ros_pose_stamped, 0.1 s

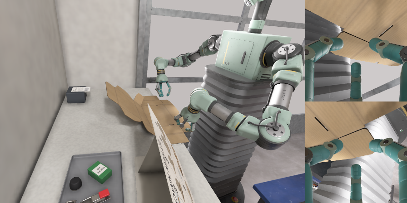R 325 -339 49, -1 47 -88, -94 -31 -16, 45, tips 0 -30 147, 26 15 146, -26 15 147. L 376 39 48, -13 -45 -88, 91 -42 8, 44, tips 0 30 146, 26 -15 147, -26 -15 147. Base. Camera 861 666 549, -37 -82 -44, -92 37 8
right_pose: {position: {x: 0.3255, y: -0.3388, z: 0.0487}, orientation: {x: -0.797, y: 0.553, z: 0.141, w: 0.198}}
right_gripper: {position: 0.0448}
right_thumb: {thumb_x: 0.0000, thumb_y: -0.0305, thumb_z: 0.1468}
right_index: {index_x: 0.0262, index_y: 0.0153, index_z: 0.1464}
right_middle: {middle_x: -0.0263, middle_y: 0.0152, middle_z: 0.1469}
left_pose: {position: {x: 0.3764, y: 0.0393, z: 0.0479}, orientation: {x: 0.822, y: 0.516, z: -0.179, w: 0.161}}
left_gripper: {position: 0.0440}
left_thumb: {thumb_x: 0.0000, thumb_y: 0.0303, thumb_z: 0.1464}
left_index: {index_x: 0.0261, index_y: -0.0150, index_z: 0.1470}
left_middle: {middle_x: -0.0256, middle_y: -0.0148, middle_z: 0.1468}
base: {forward: 0.0000, left: 0.0000, turn_left: 0.000}

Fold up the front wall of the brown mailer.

right_pose: {position: {x: 0.3313, y: -0.3341, z: 0.0506}, orientation: {x: -0.787, y: 0.566, z: 0.143, w: 0.201}}
right_gripper: {position: 0.0431}
right_thumb: {thumb_x: 0.0000, thumb_y: -0.0279, thumb_z: 0.1468}
right_index: {index_x: 0.0245, index_y: 0.0143, index_z: 0.1464}
right_middle: {middle_x: -0.0243, middle_y: 0.0142, middle_z: 0.1469}
left_pose: {position: {x: 0.3708, y: 0.0353, z: 0.0500}, orientation: {x: 0.817, y: 0.521, z: -0.183, w: 0.165}}
left_gripper: {position: 0.0455}
left_thumb: {thumb_x: 0.0000, thumb_y: 0.0323, thumb_z: 0.1464}
left_index: {index_x: 0.0275, index_y: -0.0160, index_z: 0.1470}
left_middle: {middle_x: -0.0278, middle_y: -0.0159, middle_z: 0.1468}
